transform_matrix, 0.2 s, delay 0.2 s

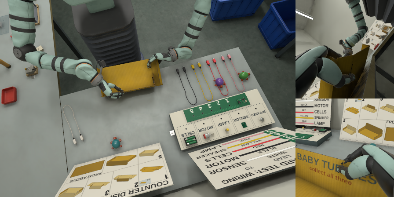R 472 -16 72, 7 71 -70, 100 -7 3, 0, tips 17 37 103, 18 44 106, 4 41 104. L 360 163 49, 21 -80 -56, 4 58 -81, 12, tips 14 -23 103, 18 -45 103, 3 -51 104. Base. Camera 816 71 853, -33 4 -94, 27 96 -6
right matrix: 0.032 0.997 0.073 0.472 0.702 -0.075 0.708 -0.016 0.712 0.029 -0.702 0.072; gripper: 0.000; thumb: 0.017 0.037 0.103; index: 0.018 0.044 0.106; middle: 0.004 0.041 0.104
left matrix: -0.978 0.041 0.206 0.360 -0.144 0.581 -0.801 0.163 -0.153 -0.813 -0.562 0.049; gripper: 0.012; thumb: 0.014 -0.023 0.103; index: 0.018 -0.045 0.103; middle: 0.003 -0.051 0.104
base: 0.000 0.000 0.000

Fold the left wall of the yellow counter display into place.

right matrix: 0.033 0.996 0.078 0.471 0.705 -0.078 0.704 -0.014 0.708 0.032 -0.706 0.068; thumb: 0.019 0.071 0.078; index: 0.015 0.013 0.087; middle: 0.005 0.029 0.097
left matrix: -0.976 0.058 0.212 0.361 -0.091 0.768 -0.634 0.160 -0.200 -0.637 -0.744 0.050; gripper: 0.015; thumb: 0.013 -0.021 0.104; index: 0.018 -0.045 0.104; middle: 0.003 -0.047 0.105
